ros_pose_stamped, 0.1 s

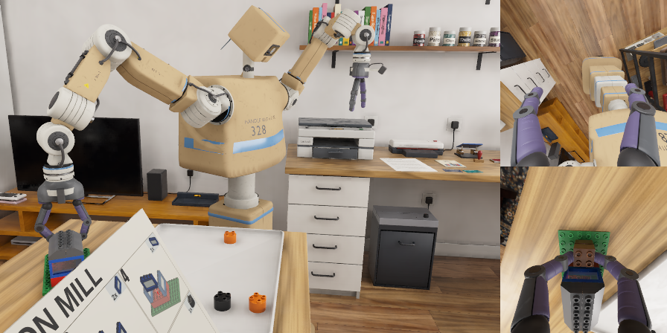R -49 -687 48, 0 0 -100, 59 81 0, 25, tips 0 -21 145, 0 21 146. L 343 222 306, 0 0 -100, 0 -100 0, 126, tips 0 75 146, 0 -74 147. Base. Camera 731 -1225 437, -48 84 -24, 87 50 1
right_pose: {position: {x: -0.0495, y: -0.6873, z: 0.0476}, orientation: {x: -0.308, y: -0.951, z: -0.002, w: 0.003}}
right_gripper: {position: 0.0250}
right_thumb: {thumb_x: 0.0000, thumb_y: -0.0207, thumb_z: 0.1451}
right_index: {index_x: 0.0000, index_y: 0.0209, index_z: 0.1460}
left_pose: {position: {x: 0.3429, y: 0.2219, z: 0.3062}, orientation: {x: 1.000, y: 0.000, z: -0.001, w: 0.000}}
left_gripper: {position: 0.1261}
left_thumb: {thumb_x: 0.0000, thumb_y: 0.0746, thumb_z: 0.1460}
left_index: {index_x: 0.0000, index_y: -0.0741, index_z: 0.1465}
base: {forward: 0.0000, left: 0.0000, turn_left: 0.000}

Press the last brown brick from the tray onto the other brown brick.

right_pose: {position: {x: -0.0498, y: -0.6889, z: 0.0462}, orientation: {x: -0.309, y: -0.951, z: -0.002, w: 0.004}}
right_gripper: {position: 0.0100}
right_thumb: {thumb_x: 0.0000, thumb_y: 0.0024, thumb_z: 0.1350}
right_index: {index_x: 0.0000, index_y: -0.0132, index_z: 0.1288}
left_pose: {position: {x: 0.3429, y: 0.2219, z: 0.3061}, orientation: {x: 1.000, y: 0.000, z: -0.001, w: 0.000}}
